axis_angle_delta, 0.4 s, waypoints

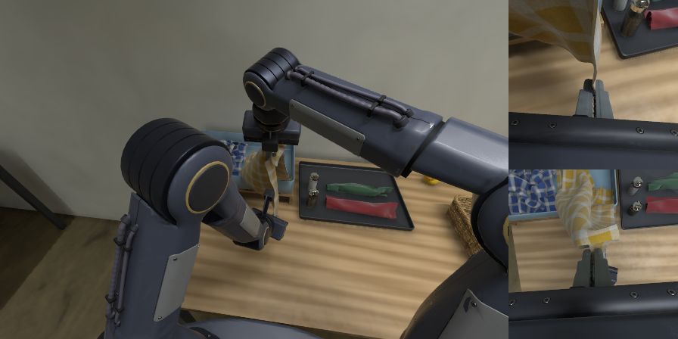R 469 29 374, 37 -1 -93, 0 -100 1, 3. L 460 4 99, 66 -24 -71, -33 -94 0, 2. Base. Head 8 45. Camera 53 11 726, 70 10 -71, 14 -99 0

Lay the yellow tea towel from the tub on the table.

right position: 0.0 0.0 0.0; gripper: 0.5
left position: -0.5 7.8 3.6; rotation: 0.18 0.52 0.83 5.0; gripper: 0.0
base: 0.0 0.0 0.0
